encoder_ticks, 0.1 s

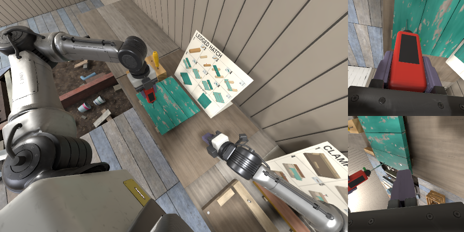R joints 73 39 -94 132 52 -46 -63, 377 -1 205, 19 68 -71, -19 -68 -71, 0. L joints 94 77 -93 134 97 -85 131, 350 316 277, -3 -12 -99, 96 -26 0, 42. Torso joints 344. Base. Head 41 68. Camera 203 38 708, 28 25 -93, 66 -75 0
2876,2492,982,3549,2634,1519,1332,0,3117,2929,989,3576,3148,1080,3542,42,344,0,0,2048,2516,2819

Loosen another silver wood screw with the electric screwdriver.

2876,2491,981,3548,2633,1520,1332,0,3127,2853,978,3629,3141,1102,3668,31,344,0,0,2048,2516,2819
